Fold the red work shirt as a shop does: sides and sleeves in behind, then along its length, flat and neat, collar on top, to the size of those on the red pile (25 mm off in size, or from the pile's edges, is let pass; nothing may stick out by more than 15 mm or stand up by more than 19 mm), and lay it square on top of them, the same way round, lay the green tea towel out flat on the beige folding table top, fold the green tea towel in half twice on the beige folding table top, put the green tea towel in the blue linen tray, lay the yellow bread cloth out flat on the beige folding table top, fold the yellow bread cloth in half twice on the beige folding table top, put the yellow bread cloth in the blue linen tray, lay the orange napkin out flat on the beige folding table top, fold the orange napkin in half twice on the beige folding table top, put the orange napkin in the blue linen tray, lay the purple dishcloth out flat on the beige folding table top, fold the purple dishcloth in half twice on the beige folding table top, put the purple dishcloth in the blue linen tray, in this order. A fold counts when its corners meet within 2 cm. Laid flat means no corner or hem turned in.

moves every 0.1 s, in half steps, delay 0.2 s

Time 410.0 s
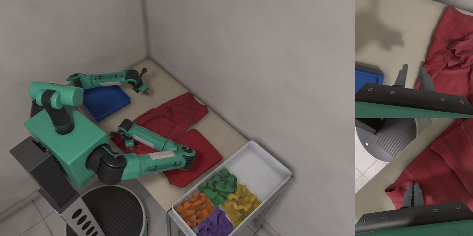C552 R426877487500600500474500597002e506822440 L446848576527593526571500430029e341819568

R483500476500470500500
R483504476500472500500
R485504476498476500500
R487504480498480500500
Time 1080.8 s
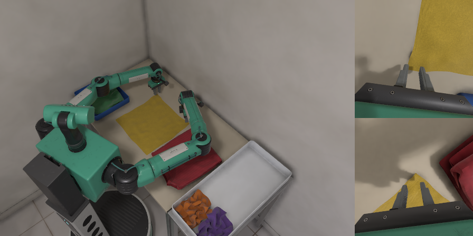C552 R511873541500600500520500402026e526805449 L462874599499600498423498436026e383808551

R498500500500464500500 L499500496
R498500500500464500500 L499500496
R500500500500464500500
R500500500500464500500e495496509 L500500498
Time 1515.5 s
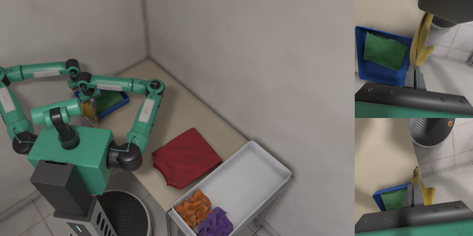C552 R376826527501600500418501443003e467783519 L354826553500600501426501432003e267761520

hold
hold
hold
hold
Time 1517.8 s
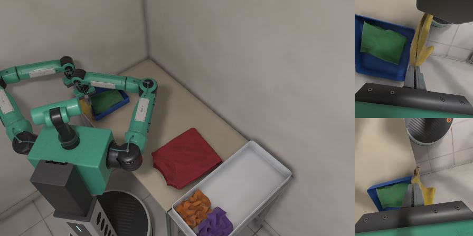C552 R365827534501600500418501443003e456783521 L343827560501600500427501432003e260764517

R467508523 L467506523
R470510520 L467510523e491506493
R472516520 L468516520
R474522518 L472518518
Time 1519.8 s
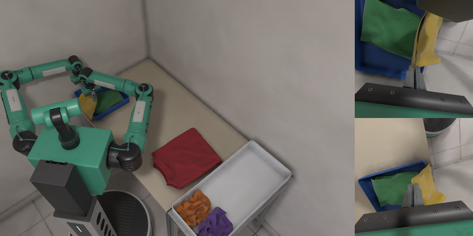C552 R367847559501600500418500443003e452793522 L345847585501600500427500432003e272774527

R532520524 L532520524e543510522
R529520522 L532522524
R531522522 L531522522
R531524522 L531522520
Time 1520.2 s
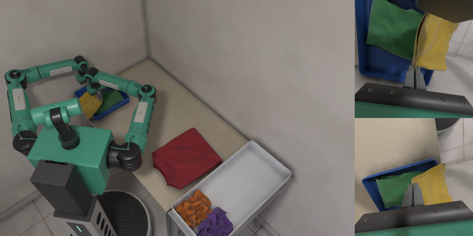C552 R374852565501600500418500443003e456795522 L351852591501600500427500432003e280777531

R529520520 L527520519
R524516515 L524516517
R517510510 L516510512
R511506505 L511504507
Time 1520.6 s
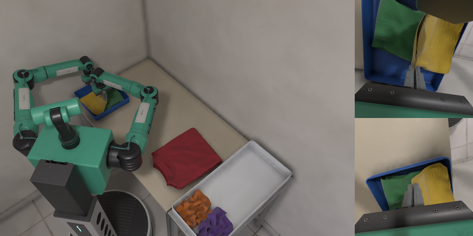C552 R380857570501600500418500443003e459798521 L358858596501600500427501432003e289780535

hold
L502498498
R502498498
hold
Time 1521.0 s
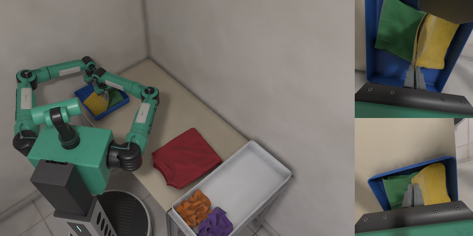C552 R381858571501600500418501443003e460799521 L359858597501600500427501432003e291781536

hold
R504500499 L502500500
R506502501 L506504501
R511508505 L511508505
R513514508 L513512508
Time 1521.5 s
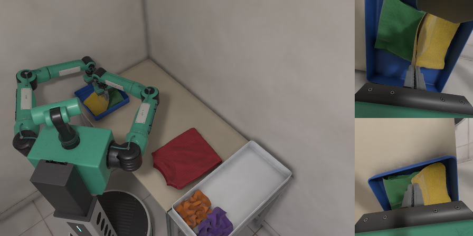C552 R382859571501600500418501443003e460799521 L359859597501600500427501432003e292782536

R517518510 L516518512
R520520511 L518520514
R520520513 L520520513
R520520513 L520518513
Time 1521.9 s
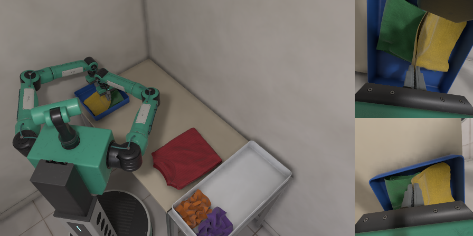C552 R385863574501600500418500443003e461801521 L362863600501600500427500432003e296785538

R520520513 L520520511
R520520513 L520520511
R520522511 L520520513
R520522513 L518520514
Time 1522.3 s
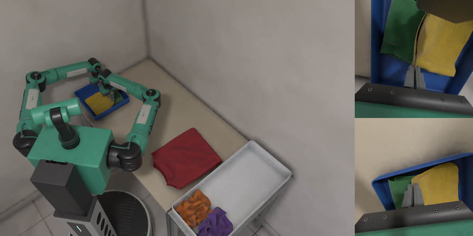C552 R388867577501600500418500443003e462803520 L366867603501600500427501432003e300787539

R520520513 L518520512
R520520511 L518520512
R517520510 L515520510
R515516508 L513516508
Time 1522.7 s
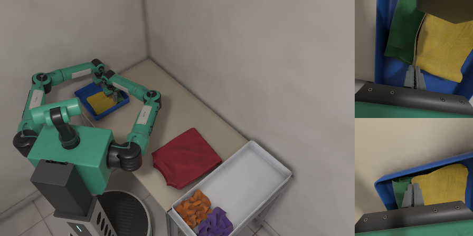C552 R392872580501600500418500443003e462805520 L370872606501600500427501432003e307791540

R511510505 L509510505
R506506501 L504506501
L502502500
hold
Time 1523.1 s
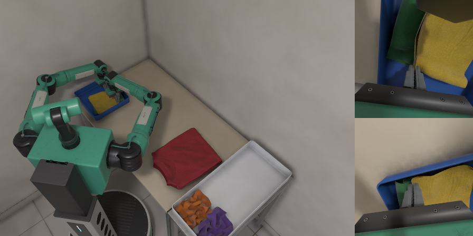C552 R395875582501600500418500443003e463807520 L372875608501600500427501432003e311794540

R502498498
hold
R502498498500500500515 L500498498500498500515
hold
hold
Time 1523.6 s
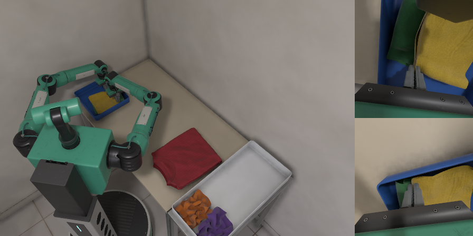C552 R395876582501600500418500443007e463807520 L372876608501600500427501431012e312795540

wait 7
R500496498
hold
hold
hold
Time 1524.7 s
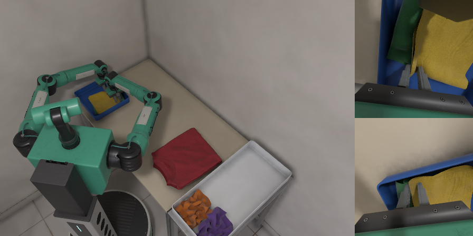C552 R395875582501600500418500443018e463807520 L372876608501600500427501431018e312795540

R502498500 L504496499
R506496501500500500504 L506494501500500500504
R509490505 L510490503
R511482507 L511482505
R511474505 L511474505
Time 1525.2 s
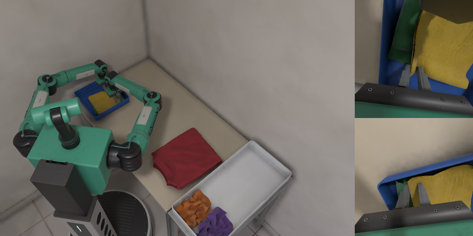C552 R395875583501600500418500443022e463807520 L373875609501600500427501431022e314795541

R510470501 L508470503
R508468497 L508468499
R507468495 L506466497
R507466495 L506464497
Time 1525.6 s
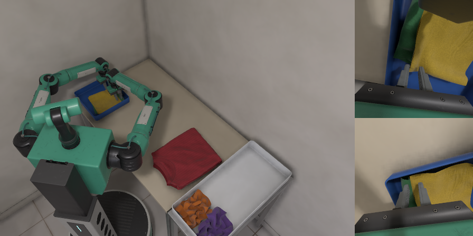C552 R398870584501600500418500443022e465804520 L375870610501600500427501431022e316793541

R509466493500500500504 L505466495500500500504
R509468491 L505468493
R509468489 L505468493
R507470489 L503470494
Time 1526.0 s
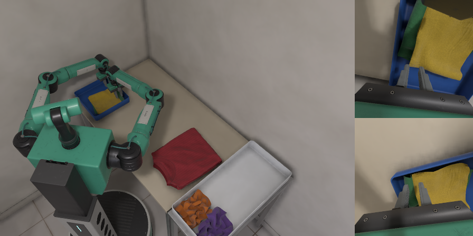C552 R399864583501600500418500443026e466801519 L376864610501600500427501431026e316790541

R507474491 L503474494
R505482493 L501482494
R503488495500500500503 L501488496500500500503
hold
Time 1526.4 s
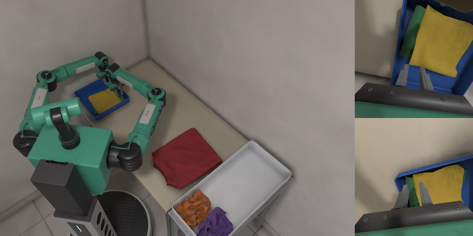C552 R401858581501600500418500443026e470798519 L377858609501600500427501431026e315786540

R500496498500500500495 L500496498500500500497
L499496496
hold
R501498496
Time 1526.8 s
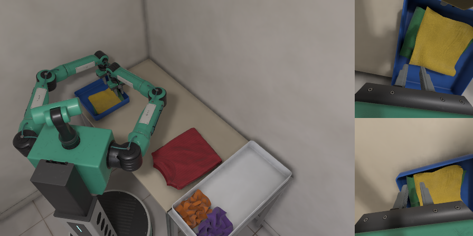C552 R401857581501600500418500443029e470798519 L377857609501600500427501431024e315786540

hold
hold
R500498498
hold
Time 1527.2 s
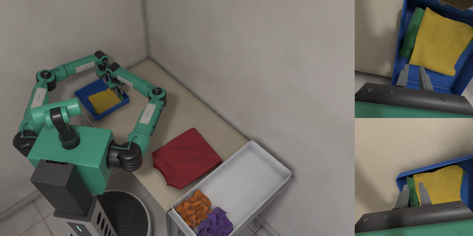C552 R401857581501600500418500443023e470798519 L377857609501600500427500431024e315786540

hold
hold
hold
L499498496
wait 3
R505494489500500500504 L501494490502500500504
R507488481 L501488480
R515480466 L505480465500498502500
R524472450500498500504 L509472448500496500504
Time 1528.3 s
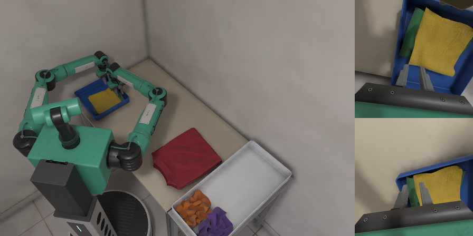C552 R401857580501600500418500443027e470797519 L377857608501600501427501431028e314785540

R532464435 L511464434500494500500
R534462427500498500504 L512458424500492500503e470460490
R534464425500498500500 L511460416498492500500
R532468427 L508466412498492500500
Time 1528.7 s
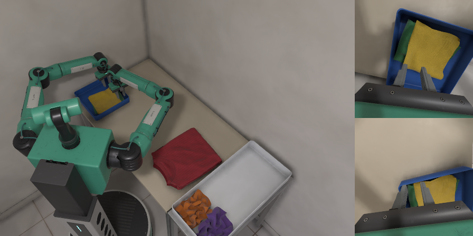C552 R406851569501600500419501442035e480795515 L379851597500600501430501429035e307780539

R531472431498498500500 L504474411498492500500
R528480436 L500482409500494500500
R526486438498496500500 L495486406500494500500
R524488440500496500505 L493490402498492500503
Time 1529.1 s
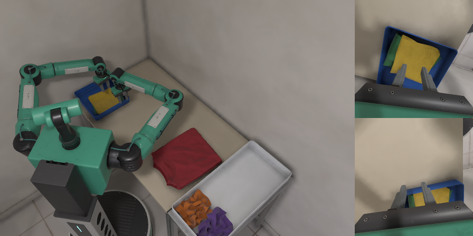C552 R413845555500600500420501441035e492792509 L380845579500600501434501425035e300772536

R522490440 L493492402498492500500
R522492442500498500500 L493492402498492500500
R524494442498496500500 L492492400498492498500e480480489
R524494442 L494494400498492498500
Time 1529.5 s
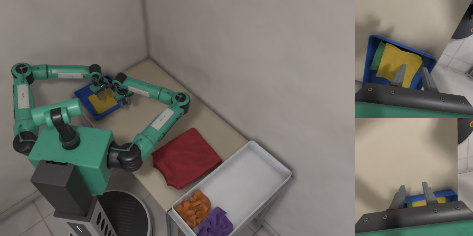C552 R418843542500600501421501439040e501791504 L379843559500600501438501422038e292767533

R524494440 L494494400500492500500
R522494442500498498500 L493494404500494500505
R522494451500496498500 L492492414498494500500
R517494459e523492479 L492494428498494500500
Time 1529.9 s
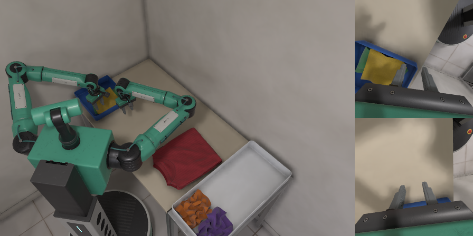C552 R423842531500600500422500438040e509791498 L378842539500600501443501418038e288763531

R510496470 L495496450498496500497
R507498481 L496496468
R503498490 L498496484
hold
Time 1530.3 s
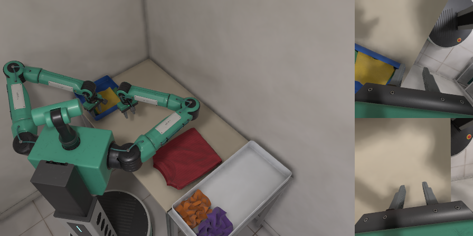C552 R427841523501600500423501436040e514790493 L376841525500600501445501416040e287760529

hold
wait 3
B498498497
B494492487
B487484473
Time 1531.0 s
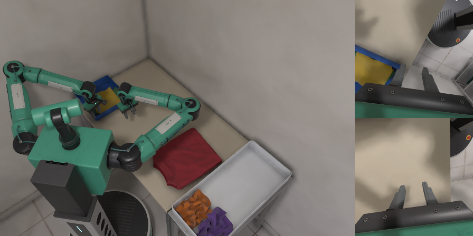C552 R427841522501600500423501436040e514790493 L376841524500600500445500416040e287760529

B479475459
B473468447
B468462436
B464459429
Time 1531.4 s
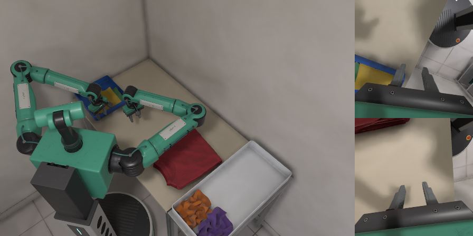C552 R439841514501600500419501442040e524790477 L388841519501600500440500420040e300760530

B461456424
B460456423
B462457425
B464460431
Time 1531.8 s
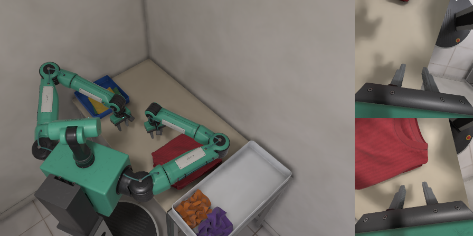C552 R472841482501600500409501459040e548790429 L424841497500600500425500434040e339760525

B469464439
B474470449
B481477461
B488485475
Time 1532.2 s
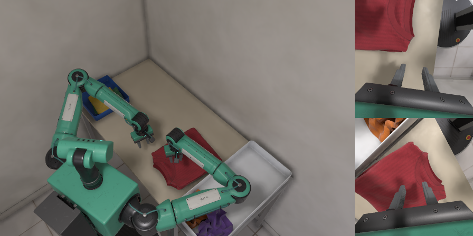C552 R498841443501600500402501478040e561790377 L454841468500600500413500450040e376760513

B495492489
B499490494
R496498503 B499479490
B498465483
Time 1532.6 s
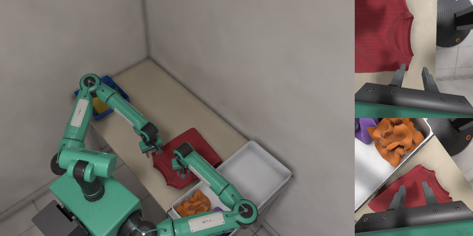C552 R506841427501600500401501486040e564790355 L464841455500600500409500458040e391760506

B496453477
B495443473
B495439471
B495438470
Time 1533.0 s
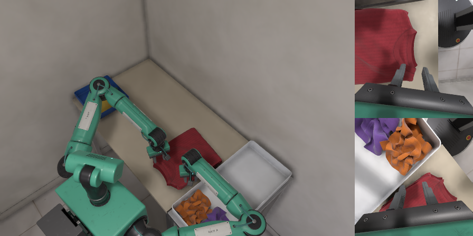C552 R517841414501600499400501491040e573790339 L477841444501600500408501462040e407760498

B495443472
B495450475
B497461480
B498474487
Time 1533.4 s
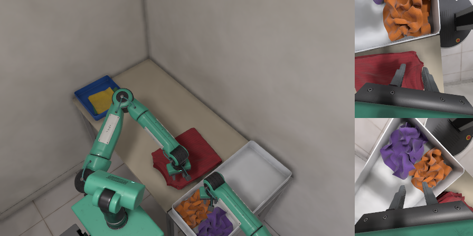C552 R540841385501600500400501499040e588790307 L502841419500600500405500470040e435760479

B499488494
hold
hold
hold
